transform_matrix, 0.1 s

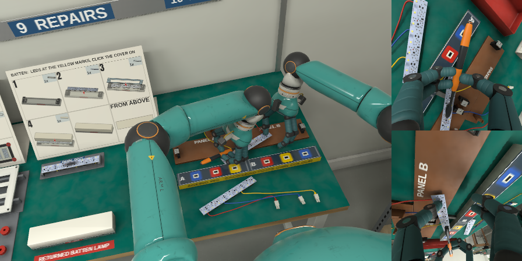R 567 -94 41, -27 29 -92, -88 -45 12, 54, tips 0 -36 145, 12 35 146, -12 35 146. L 521 76 66, 7 38 -92, 84 49 26, 6, tips 0 12 129, 12 -9 131, -12 -13 128. Base. Camera -82 176 910, 65 -3 -76, -17 -98 -10
right matrix: 0.380 -0.885 -0.270 0.567 -0.844 -0.451 0.289 -0.094 -0.377 0.118 -0.918 0.041; gripper: 0.054; thumb: 0.000 -0.036 0.145; index: 0.012 0.035 0.146; middle: -0.012 0.035 0.146
left matrix: -0.546 0.835 0.066 0.521 0.788 0.485 0.379 0.076 0.284 0.259 -0.923 0.066; gripper: 0.006; thumb: 0.000 0.012 0.129; index: 0.012 -0.009 0.131; middle: -0.012 -0.013 0.128
base: 0.000 0.000 0.000

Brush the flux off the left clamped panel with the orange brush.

right matrix: 0.375 -0.883 -0.282 0.566 -0.847 -0.450 0.282 -0.095 -0.376 0.133 -0.917 0.036; gripper: 0.058; thumb: 0.000 -0.039 0.146; index: 0.012 0.036 0.146; middle: -0.012 0.036 0.146
left matrix: -0.545 0.836 0.068 0.534 0.789 0.484 0.379 0.045 0.284 0.260 -0.923 0.064; gripper: 0.000; thumb: 0.000 0.002 0.123; index: 0.012 0.006 0.121; middle: -0.012 -0.007 0.125
